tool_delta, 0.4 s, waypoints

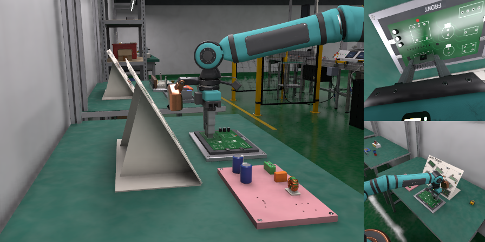R 81 271 1077, 0 100 0, 16 0 -99, 49. Camera 321, 0 22 97, 100 1 0

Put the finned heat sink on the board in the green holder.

R500500502500500500518
